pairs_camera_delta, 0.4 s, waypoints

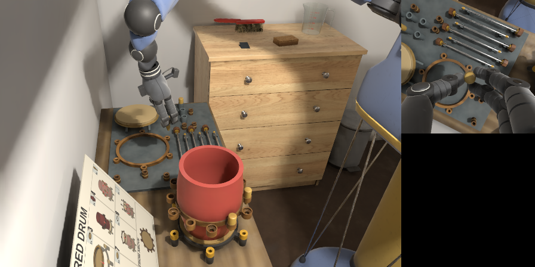R -116 -52 1082, 15 68 72, 51 57 -64, 9, tips 0 -16 177, 15 18 178, -15 12 176. Base. Camera 782, 3 -81 -58

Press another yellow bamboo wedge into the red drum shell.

position x=-13 y=+56 z=-139 rotation rx=-0.2 ry=-2.3 rz=-1.5 grip=-9 thumb thumb_x=+0 thumb_y=+6 thumb_z=-2 index index_x=+0 index_y=-10 index_z=-4 middle middle_x=+0 middle_y=+0 middle_z=+0 | base forward=+0 left=+0 turn_left=+0.0
